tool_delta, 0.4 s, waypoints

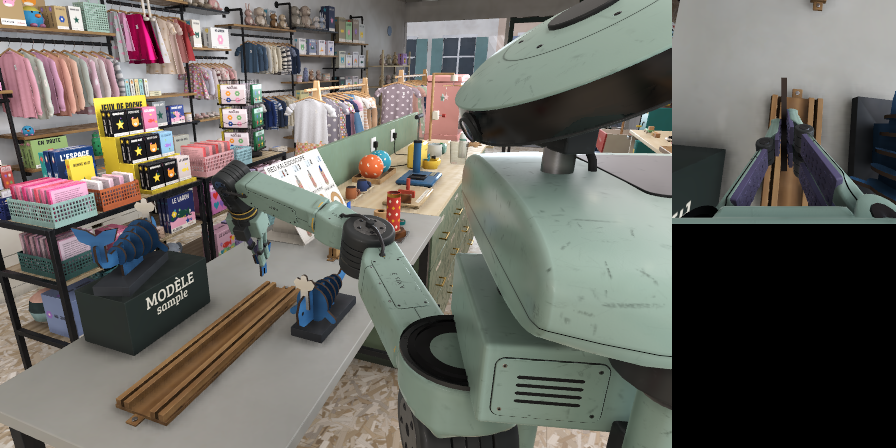R -198 455 1070, 13 91 40, 95 0 -32, 6. Base. Camera 586, 0 33 94, 100 1 0

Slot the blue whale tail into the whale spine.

R535579477520500455495
